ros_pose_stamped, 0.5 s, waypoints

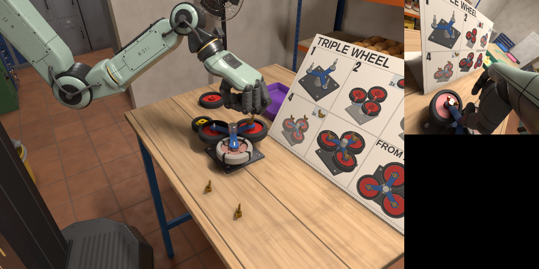R 655 -174 969, 4 -5 -100, 69 -72 7, 10, tips 22 35 129, 23 77 131, 8 52 89, -14 48 79. Camera 476 -818 1377, 8 82 -57, 98 -16 -9
pose: {position: {x: 0.6548, y: -0.1742, z: 0.9689}, orientation: {x: 0.927, y: 0.373, z: 0.009, w: 0.033}}
gripper: {position: 0.0104}
thumb: {thumb_x: 0.0222, thumb_y: 0.0353, thumb_z: 0.1287}
index: {index_x: 0.0233, index_y: 0.0775, index_z: 0.1307}
middle: {middle_x: 0.0081, middle_y: 0.0523, middle_z: 0.0893}
ring: {ring_x: -0.0138, ring_y: 0.0481, ring_z: 0.0794}

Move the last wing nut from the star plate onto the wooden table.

pose: {position: {x: 0.6671, y: -0.1625, z: 0.9615}, orientation: {x: 0.931, y: 0.364, z: 0.013, w: 0.033}}
gripper: {position: 0.0108}
thumb: {thumb_x: 0.0223, thumb_y: 0.0345, thumb_z: 0.1285}
index: {index_x: 0.0231, index_y: 0.0773, index_z: 0.1306}
middle: {middle_x: 0.0078, middle_y: 0.0522, middle_z: 0.0891}
ring: {ring_x: -0.0138, ring_y: 0.0480, ring_z: 0.0795}
